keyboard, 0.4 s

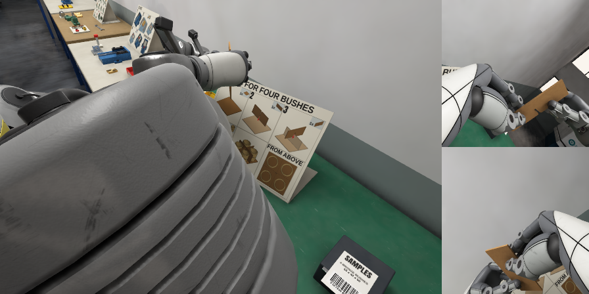R 22 214 577, 7 34 94, 100 -9 -4, 0, tips 17 43 134, 26 58 136, 7 58 135, -11 46 60. L 27 270 614, 0 4 -100, -100 8 0, 0, tips 17 -41 134, 26 -56 136, 7 -55 135, -11 -44 64. Base. Camera 624, 0 63 78, 100 0 0

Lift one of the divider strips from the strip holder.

R> z2 thumb 0 -9 2 index 1 6 2 middle 0 4 1 L> ring 0 -1 -3
